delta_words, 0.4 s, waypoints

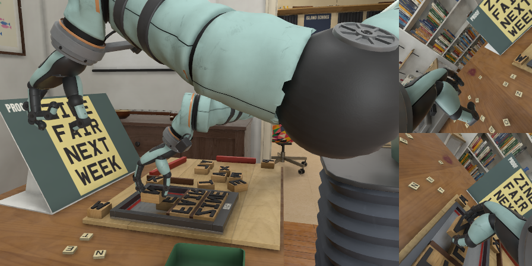R -102 242 642, 0 100 1, -96 0 30, 39, tips 13 13 105, 18 65 105, 4 66 105. L -198 72 421, 0 100 0, 96 0 -29, 27, tips 13 -12 90, 13 -67 92, 5 -37 62. Base. Camera 313, 0 17 99, 100 0 0

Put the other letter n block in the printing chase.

R left 2 down 30 near 6 ccw 2 close 14t501514498i500491499m499495499 L away 1 open 1t500500500i500500500m500499500 B501500500
